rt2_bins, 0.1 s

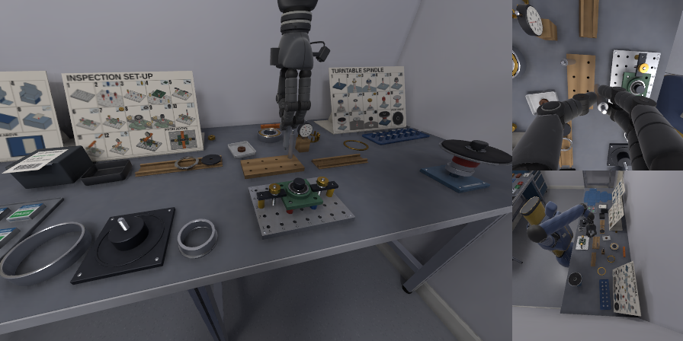R 576 -112 175, -4 -1 -100, -99 -16 4, 1, tips 0 -12 176, 15 9 177, -15 13 178. Base. Head -3 34. Camera 142 -8 316, 83 -4 -56, -5 -100 0

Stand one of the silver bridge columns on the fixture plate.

0 117 126 130 128 128 128 254 128 128 128 128 128 128 128 128 128 128 128 128 128 128
